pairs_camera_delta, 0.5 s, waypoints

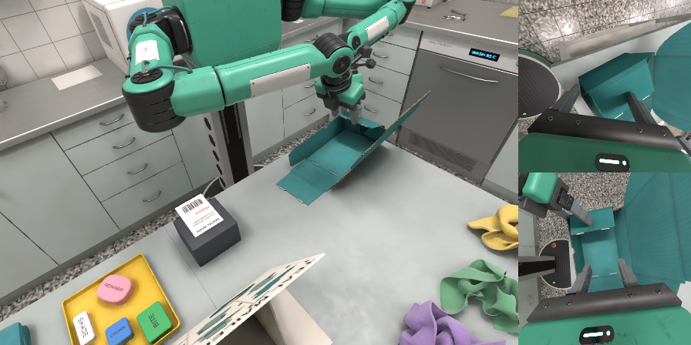R 231 -154 788, 38 45 81, 69 45 -57, 51. L 299 -192 956, 18 94 29, 15 27 -95, 92. Camera 625, -10 -72 -68

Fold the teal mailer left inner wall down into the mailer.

R: position x=+33 y=-36 z=-86 rotation rx=-0.7 ry=-0.6 rz=+0.5 | L: position x=+0 y=+1 z=+1 rotation rx=+0.3 ry=+0.0 rz=+0.0 grip=-1
